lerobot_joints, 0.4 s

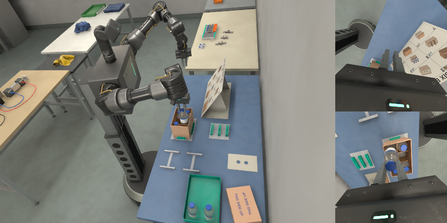R joints 107 11 -108 120 -69 7 -62, 416 -81 249, 0 0 -100, -99 17 0, 27. L joints 122 51 -122 125 -74 13 78, 431 348 297, 0 0 -100, 99 13 0, 12. Torso joints 878. Base. Camera 565 -1090 1222, -17 71 -69, 98 7 -17
{"right_j1.pos": 106.7, "right_j2.pos": 10.9, "right_j3.pos": -108.1, "right_j4.pos": 120.1, "right_j5.pos": -69.1, "right_j6.pos": 6.8, "right_j7.pos": -62.3, "right_grip.pos": 24, "left_j1.pos": 122.4, "left_j2.pos": 50.8, "left_j3.pos": -122.2, "left_j4.pos": 125.0, "left_j5.pos": -73.7, "left_j6.pos": 12.8, "left_j7.pos": 77.7, "left_grip.pos": 11, "t1.pos": 878.4, "forward.pos": 0.0, "left.pos": 0.0, "turn_left.pos": 0.0}

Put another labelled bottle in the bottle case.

{"right_j1.pos": 105.9, "right_j2.pos": 7.9, "right_j3.pos": -109.2, "right_j4.pos": 121.1, "right_j5.pos": -70.3, "right_j6.pos": 3.9, "right_j7.pos": -58.8, "right_grip.pos": 0, "left_j1.pos": 122.4, "left_j2.pos": 50.9, "left_j3.pos": -122.2, "left_j4.pos": 125.0, "left_j5.pos": -73.7, "left_j6.pos": 12.8, "left_j7.pos": 77.7, "left_grip.pos": 11, "t1.pos": 878.5, "forward.pos": 0.0, "left.pos": 0.0, "turn_left.pos": 0.0}
